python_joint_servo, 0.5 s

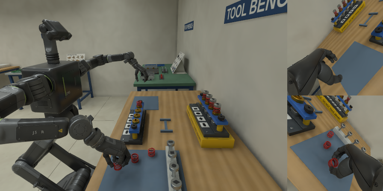R joints 99 86 -110 115 74 -41 18, 430 -374 896, 1 0 -100, 95 30 1, 27, tips 15 26 124, 23 68 125, 6 68 125, -10 41 57, -21 41 52. L joints 130 84 -120 105 93 -59 4, 455 417 1022, 1 0 -100, -96 29 -1, 50, tips 15 -14 124, 24 -80 125, 6 -80 125, -10 -40 66, -21 -39 60. Torso joints 281. Base. Camera 591 -853 1359, -9 93 -35, 100 8 -4
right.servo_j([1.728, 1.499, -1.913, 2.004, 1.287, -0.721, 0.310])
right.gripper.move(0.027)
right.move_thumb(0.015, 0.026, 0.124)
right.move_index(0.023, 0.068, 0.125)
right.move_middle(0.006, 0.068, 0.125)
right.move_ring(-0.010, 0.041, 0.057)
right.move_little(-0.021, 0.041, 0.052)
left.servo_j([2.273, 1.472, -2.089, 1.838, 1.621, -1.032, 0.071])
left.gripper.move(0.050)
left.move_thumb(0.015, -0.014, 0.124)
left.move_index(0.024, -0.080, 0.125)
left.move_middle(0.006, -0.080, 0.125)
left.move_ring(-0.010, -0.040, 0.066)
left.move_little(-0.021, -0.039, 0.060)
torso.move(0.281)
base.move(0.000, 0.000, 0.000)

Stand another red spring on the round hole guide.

right.servo_j([1.742, 1.501, -1.893, 2.006, 1.318, -0.758, 0.294])
right.gripper.move(0.012)
right.move_thumb(0.015, 0.038, 0.121)
right.move_index(0.023, 0.063, 0.123)
right.move_middle(0.006, 0.062, 0.123)
right.move_ring(-0.010, 0.042, 0.057)
right.move_little(-0.022, 0.042, 0.051)
left.move_little(-0.022, -0.039, 0.060)
